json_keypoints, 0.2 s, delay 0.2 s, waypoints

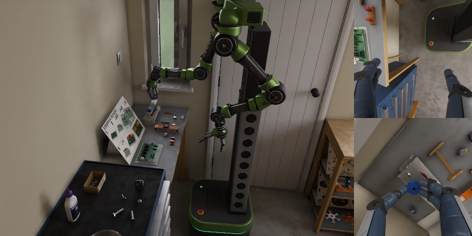R 564 -374 940, -4 3 -100, -74 68 5, 19, tips 0 -18 145, 12 18 147, -12 17 146. L 114 201 927, 38 -11 -92, -92 9 -39, 126, tips 0 75 145, 12 -74 147, -12 -74 147. Base. Camera 201 1791 2083, 7 -85 -52, -100 -8 0
{"right": {"points": [567.8, -378.2, 1059.8, 577.7, -387.3, 939.0, 549.3, -361.2, 940.9], "thumb": [0.0, -18.0, 145.2], "index": [11.5, 18.1, 146.5], "middle": [-11.5, 17.3, 146.4]}, "left": {"points": [68.8, 213.3, 1036.9, 47.3, 206.9, 898.2, 181.4, 194.5, 955.0], "thumb": [0.0, 75.2, 145.4], "index": [11.5, -74.1, 146.5], "middle": [-11.5, -74.1, 146.5]}, "base": [0.0, 0.0, 0.000]}

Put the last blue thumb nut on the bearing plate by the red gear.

{"right": {"points": [569.6, -385.1, 1062.0, 575.3, -389.6, 941.6, 557.1, -373.9, 942.6], "thumb": [0.0, -4.5, 140.6], "index": [11.5, 5.8, 142.5], "middle": [-11.5, 5.9, 142.5]}, "left": {"points": [68.4, 214.5, 1036.7, 47.0, 208.1, 898.0, 181.0, 195.7, 954.8]}, "base": [0.3, -0.5, 0.000]}
